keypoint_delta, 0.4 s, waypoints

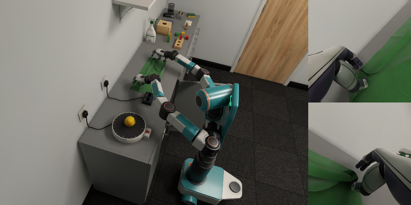R 107 1189 1674, -42 85 32, -68 -53 51, 37, tips 15 22 122, 24 73 123, 6 74 123, -9 31 78, -18 32 70. L -28 1196 1305, -28 94 21, 76 35 -55, 36, tips 15 -22 122, 21 -74 123, 4 -74 123, -13 -74 119, -27 -76 107. Camera 2086, 6 74 67, 100 -9 0

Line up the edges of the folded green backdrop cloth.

R500500500490492508511509492t500505500i500488499m500492500r500500500l500500500 L500500500490495508510505492t500493500i500506500m500510500r500508500l500506501
